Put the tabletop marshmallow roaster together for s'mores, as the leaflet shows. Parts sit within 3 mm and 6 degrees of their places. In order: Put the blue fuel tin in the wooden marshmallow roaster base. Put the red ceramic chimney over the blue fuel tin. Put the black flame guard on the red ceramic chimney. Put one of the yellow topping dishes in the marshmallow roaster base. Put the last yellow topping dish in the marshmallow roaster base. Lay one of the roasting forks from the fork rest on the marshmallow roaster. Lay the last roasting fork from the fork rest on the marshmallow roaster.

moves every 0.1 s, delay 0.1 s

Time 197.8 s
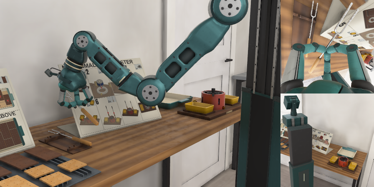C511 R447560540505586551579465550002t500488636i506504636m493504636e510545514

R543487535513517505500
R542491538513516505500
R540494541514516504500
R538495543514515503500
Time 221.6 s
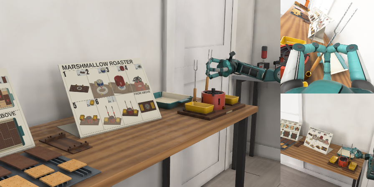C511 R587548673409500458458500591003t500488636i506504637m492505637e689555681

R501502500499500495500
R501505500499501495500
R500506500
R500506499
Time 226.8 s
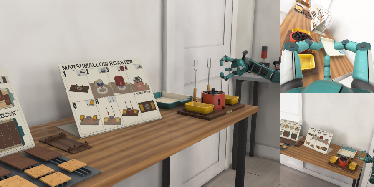C511 R611550689409507459459504591040t500472636i524514637m476514637e702559683

done
